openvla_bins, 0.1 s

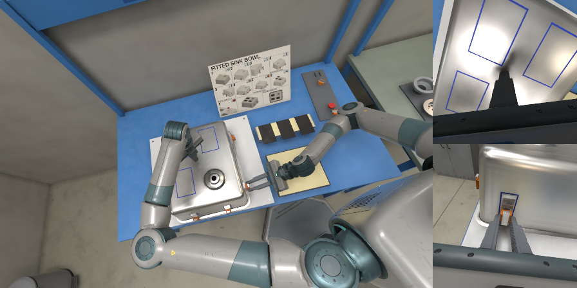R 156 196 949, -73 42 53, -22 -89 41, 23. L -95 63 900, 13 39 91, 70 -69 20, 0. Base. Camera 1018, -13 -39 -91

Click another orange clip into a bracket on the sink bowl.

128 128 128 128 128 128 87 128 128 128 128 128 128 0 128 128 128
